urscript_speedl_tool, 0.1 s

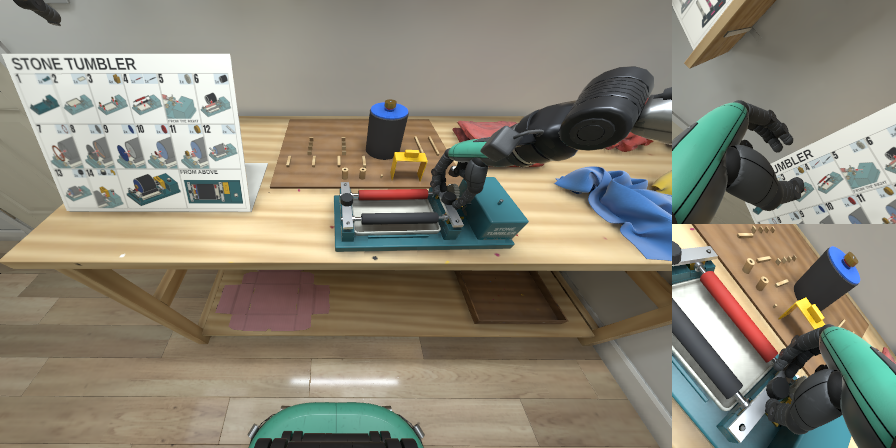R 219 294 325, 0 100 -1, -37 1 93, 32, tips 15 23 124, 24 70 125, 6 71 125, -10 40 64, -22 40 58. L -335 22 374, -9 87 48, 15 49 -86, 38, tips 15 -20 125, 24 -73 125, 6 -73 125, -10 -40 66, -21 -39 59. Base. Head 0 34. Camera 375, 0 76 65, 100 0 0

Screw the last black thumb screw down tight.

speedl(in_tool([0.000, -0.002, -0.005, 0.00, 0.03, -1.56]), a=5) # right
rq_move(171) # right
set_thumb([0.000, 0.000, 0.000]) # right
set_index([0.000, 0.000, 0.000]) # right
set_middle([0.000, 0.000, 0.000]) # right
set_ring([0.000, 0.000, 0.000]) # right
set_little([0.000, 0.000, 0.000]) # right
speedl(in_tool([0.000, 0.000, 0.000, 0.00, 0.00, 0.00]), a=5) # left
rq_move(154) # left
set_thumb([0.000, 0.000, 0.000]) # left
set_index([0.000, 0.000, 0.000]) # left
set_middle([0.000, 0.000, 0.000]) # left
set_ring([0.000, 0.000, 0.000]) # left
set_little([0.000, 0.000, 0.000]) # left
set_base([0.000, 0.000, 0.00])
set_head([0.00, 0.00])
